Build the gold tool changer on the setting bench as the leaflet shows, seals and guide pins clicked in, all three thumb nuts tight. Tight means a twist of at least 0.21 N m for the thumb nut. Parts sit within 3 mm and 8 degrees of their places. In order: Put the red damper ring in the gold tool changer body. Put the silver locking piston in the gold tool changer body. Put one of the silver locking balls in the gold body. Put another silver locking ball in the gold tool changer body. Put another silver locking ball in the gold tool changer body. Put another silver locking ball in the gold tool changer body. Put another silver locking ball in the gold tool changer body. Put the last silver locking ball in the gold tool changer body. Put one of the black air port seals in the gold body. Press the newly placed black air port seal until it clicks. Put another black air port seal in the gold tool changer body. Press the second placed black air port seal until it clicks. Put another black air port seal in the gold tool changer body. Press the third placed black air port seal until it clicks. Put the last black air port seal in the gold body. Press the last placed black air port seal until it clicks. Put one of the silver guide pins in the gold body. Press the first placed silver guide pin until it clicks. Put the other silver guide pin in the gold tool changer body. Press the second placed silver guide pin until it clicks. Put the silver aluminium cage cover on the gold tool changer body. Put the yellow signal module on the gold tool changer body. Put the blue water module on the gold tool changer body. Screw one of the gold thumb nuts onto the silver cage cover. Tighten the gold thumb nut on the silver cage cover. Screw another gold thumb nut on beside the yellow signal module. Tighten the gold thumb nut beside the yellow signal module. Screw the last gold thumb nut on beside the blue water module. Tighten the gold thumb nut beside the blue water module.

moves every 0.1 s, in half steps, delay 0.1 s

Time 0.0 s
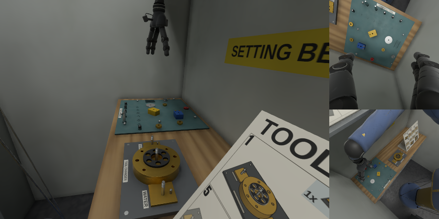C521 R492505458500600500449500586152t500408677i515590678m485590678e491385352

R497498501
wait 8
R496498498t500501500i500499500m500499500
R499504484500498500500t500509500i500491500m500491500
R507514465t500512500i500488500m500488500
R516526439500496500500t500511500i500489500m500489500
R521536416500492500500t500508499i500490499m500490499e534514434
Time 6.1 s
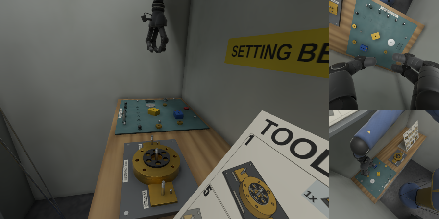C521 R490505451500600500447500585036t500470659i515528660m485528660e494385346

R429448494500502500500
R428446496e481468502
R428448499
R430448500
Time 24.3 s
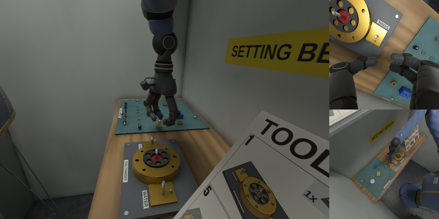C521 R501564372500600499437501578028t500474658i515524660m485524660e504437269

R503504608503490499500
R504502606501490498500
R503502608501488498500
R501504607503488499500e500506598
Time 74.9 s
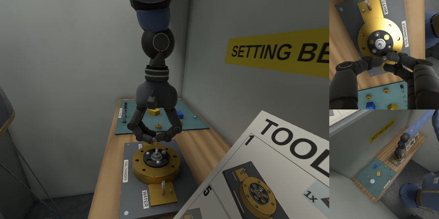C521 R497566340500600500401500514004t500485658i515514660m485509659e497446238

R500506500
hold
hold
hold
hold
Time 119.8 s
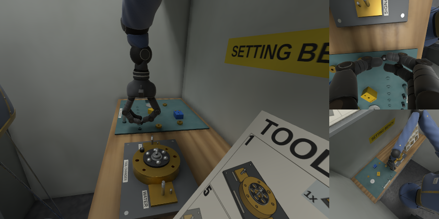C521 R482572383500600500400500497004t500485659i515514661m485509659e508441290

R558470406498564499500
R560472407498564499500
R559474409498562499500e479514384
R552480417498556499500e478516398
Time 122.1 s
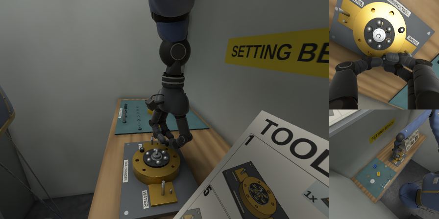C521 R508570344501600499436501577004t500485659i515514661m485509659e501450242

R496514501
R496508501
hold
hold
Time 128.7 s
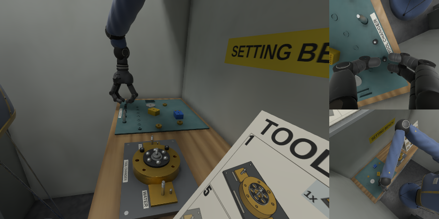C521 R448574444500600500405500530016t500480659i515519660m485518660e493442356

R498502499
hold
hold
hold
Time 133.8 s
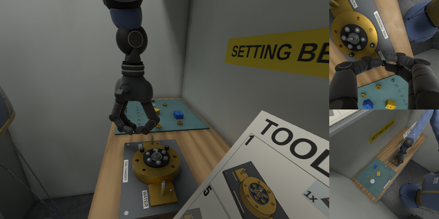C521 R481564346500600501404500528004t500484659i515510659m485513661e500442248

R530494407e460540387
R529498410e459542398
R525502426498500499500e463542416
R519508443e472538437
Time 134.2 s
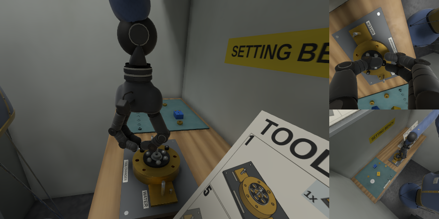C521 R488564326500600501404500527004t500484659i515510659m485513661e491450224

R511514464
R506516479
R501512492
R498504499
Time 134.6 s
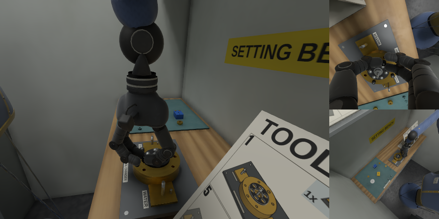C521 R491567318500600500404500527004t500484659i515510659m485513661e487456214

R497500501
hold
hold
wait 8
R496502501
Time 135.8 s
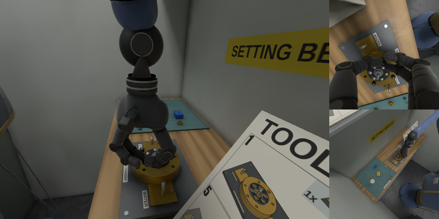C521 R491568318500600500404500527005t500484659i515510659m485513661e487457214

R496508501
R496512501
R497514501
R497514501
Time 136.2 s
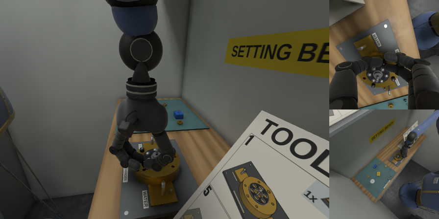C521 R491570318500600500404500527005t500484659i515510659m485513661e488458214

R497514501
hold
R496500499
hold
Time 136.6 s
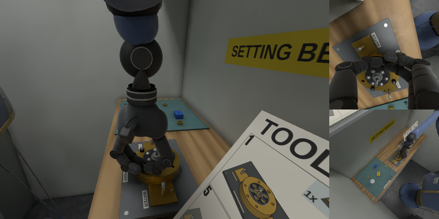C521 R491573318500600500404500527004t500484659i515510659m485513661e489459215

hold
R497498501
hold
hold
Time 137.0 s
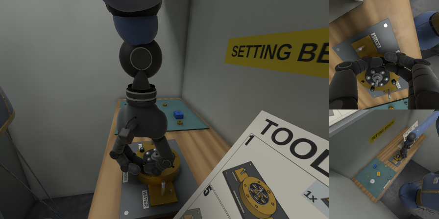C521 R491573318500600500404500527004t500484659i515510659m485513661e489459215

Rt500502499m500497498
Rt500501500m500499500
Rt500499500i500501500m500501500
Rt500498500i500503500m500502500
Rt500496500i500504500m500504500
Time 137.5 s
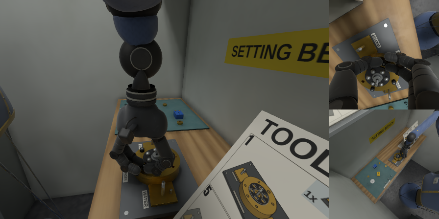C521 R491573318500600500404500527005t500484659i515510659m485513661e489459215

Rt500498500
Ri500504501
hold
Ri500503501
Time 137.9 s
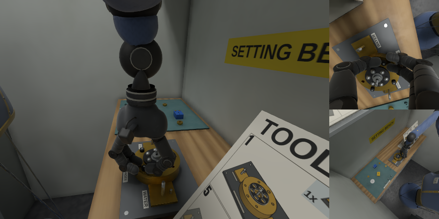C521 R491573318500600500404500527012t500481659i515514659m485517661e489459215

Rm500499499
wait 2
R497484501
R494472504
R487478512e498486506
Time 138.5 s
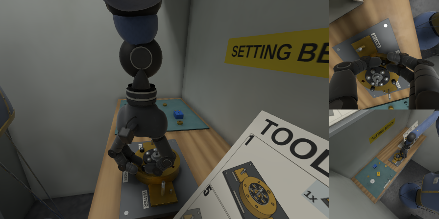C521 R491572318500600500404500527012t500482659i515516660m485517660e488459215

R480492520
R483504517
R491512507
R497516501
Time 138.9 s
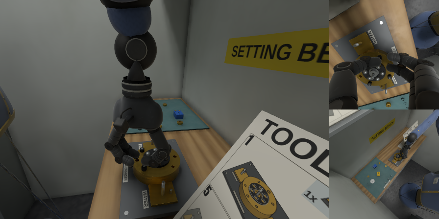C521 R488570321501600500404501527012t500482659i515516660m485516660e490456218

R501514498
R500514500
R498516499
R498520499t500498504
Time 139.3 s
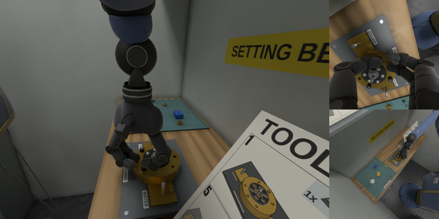C521 R488573321501600500404501527010t500484655i515516660m485516660e490457218

R496522501t500497506
R496520501
Rt500495508
Rt500494509
Rt500493510
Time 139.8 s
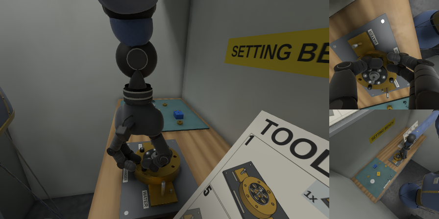C521 R489574321502600500404502528008t500485653i515516660m485516660e491458218

R493518502t500492511
R491510501t500492512
R490500503t500491512
R489496502t500490512
R489490502e494496493
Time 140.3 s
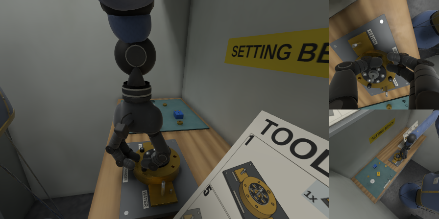C521 R488572321502600500404502528010t500484659i515516660m485516660e490457218

R490478503t500491508
R493468508499498502500t500490505i500502500m500502500
R484464537499490502500t500498498
R476468570500482500500t500504493i500502500e526456567
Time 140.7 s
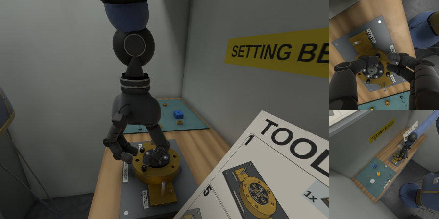C521 R487567323500600500403500526021t500474667i515517660m485517660e490454219

R470482593500476500500t500506493e538452595
R467494603500472500500t500504495e542460613
R466502605500470500500e541468615
R466504605502472501500t500501499e535476615
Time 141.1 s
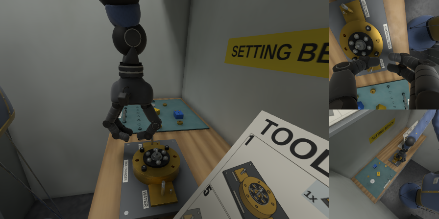C521 R480564343501600499400501507017t500479659i515518660m485518660e497443241

R466504605502472501500e530482615
R466504605502472501500e525488613
R466504605502470501500e518490613
R466504605502470501500e514494614
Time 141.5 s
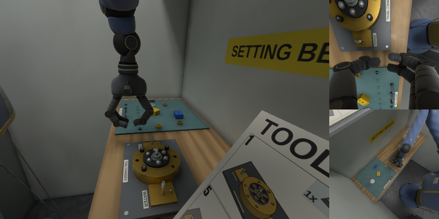C521 R473566366501600499401500486016t500480659i515518660m485518660e504437269

R466504605502472501500e511498610
R465506607502472501500e506500611
R466504605502472501500e499500608
R464504604502472501500e494502604
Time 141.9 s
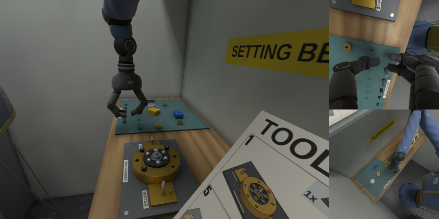C521 R466568389500600499406500465016t500480659i515518660m485518660e505434297

R466504605503472499500e490504603
R467506603503472499500e486506601
R467508601502472501500e484508596
R469510597502474501500
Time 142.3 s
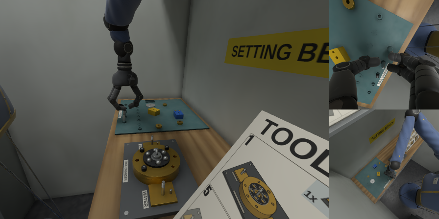C521 R459569411500600499416500445016t500480659i515518660m485518660e502434322

R472512581503478499500
R477516564503482499500
R484518543502488501500
R490518526502492501500
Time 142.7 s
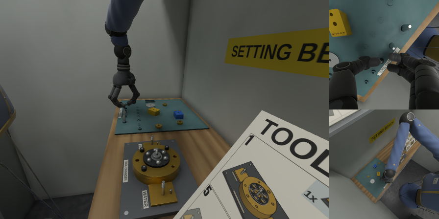C521 R454573428500600499426500433016t500480659i515518660m485518660e498437340

R496514511
R497508503
hold
hold
